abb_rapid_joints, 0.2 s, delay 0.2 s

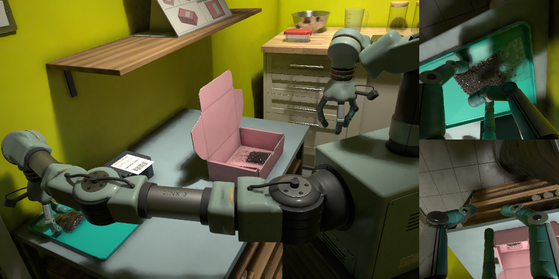R joints 104 35 -73 119 -117 133 129, 384 -139 943, 0 1 -100, 1 100 1, 47, tips 0 -32 146, 27 16 146, -27 16 146. L joints 93 67 -79 38 -135 120 -18, 457 688 825, 8 -7 -99, 63 78 0, 61, tips 0 -24 111, 40 -22 146, -40 -22 147. Torso joints 185. Base. Camera -357 476 1413, 85 -24 -48, -32 -94 -8
T_ROB_R: MoveAbsJ [104.1,35.4,-73.2,118.5,-116.6,133.2,129.2], vmax, fine, tool0;
T_ROB_R: g_MoveTo 46.8;
T_ROB_R: Set_thumb [0.0,-31.7,146.2];
T_ROB_R: Set_index [26.7,15.6,146.1];
T_ROB_R: Set_middle [-27.5,15.8,146.4];
T_ROB_L: MoveAbsJ [92.8,66.8,-78.9,37.8,-135.4,119.8,-18.4], vmax, fine, tool0;
T_ROB_L: g_MoveTo 61.2;
T_ROB_L: Set_thumb [0.0,-24.2,111.4];
T_ROB_L: Set_index [39.7,-22.1,146.5];
T_ROB_L: Set_middle [-40.5,-22.4,146.6];
Set_torso [184.7];
Set_base [0.0,0.0,0.0];

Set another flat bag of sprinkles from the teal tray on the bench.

T_ROB_R: MoveAbsJ [104.1,35.5,-73.2,118.6,-116.6,133.2,129.2], vmax, fine, tool0;
T_ROB_R: g_MoveTo 46.6;
T_ROB_R: Set_thumb [0.0,-32.2,145.8];
T_ROB_R: Set_index [26.7,15.6,145.9];
T_ROB_R: Set_middle [-27.6,15.7,146.3];
T_ROB_L: MoveAbsJ [95.1,66.8,-80.2,39.0,-136.4,121.6,-21.9], vmax, fine, tool0;
T_ROB_L: g_MoveTo 46.3;
T_ROB_L: Set_thumb [0.0,-24.0,109.8];
T_ROB_L: Set_index [34.6,-22.0,146.4];
T_ROB_L: Set_middle [-33.6,-22.1,146.4];
Set_base [0.0,0.1,0.0];
